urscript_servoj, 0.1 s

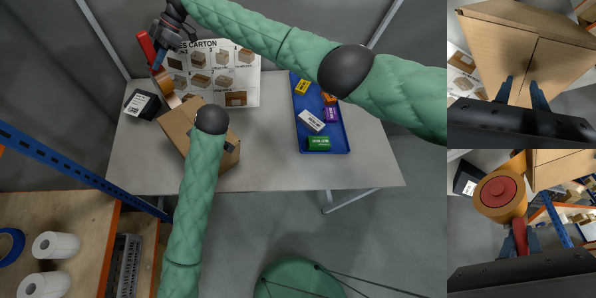R joints 67 3 -46 39 90 -83 -70, 1031 83 342, -13 73 -67, -99 -9 10, 22. L joints 29 16 -39 105 13 -97 45, 786 53 208, 43 2 -90, -6 100 0, 36. Torso joints 916. Base. Camera 414 157 845, 40 -19 -90, -52 -85 -6
servoj([1.1680, 0.0601, -0.8026, 0.6726, 1.5654, -1.4465, -1.2219]) # right
rq_move(204) # right
servoj([0.5044, 0.2843, -0.6837, 1.8244, 0.2334, -1.6907, 0.7774]) # left
rq_move(172) # left
set_torso([0.916])
set_base([0.000, 0.000, 0.0000])

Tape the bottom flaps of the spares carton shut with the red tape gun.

servoj([1.1554, 0.0629, -0.8011, 0.6809, 1.5614, -1.4407, -1.2255]) # right
rq_move(254) # right
servoj([0.4983, 0.2846, -0.6849, 1.8125, 0.2367, -1.6833, 0.7764]) # left
set_base([0.000, 0.000, 0.0002])
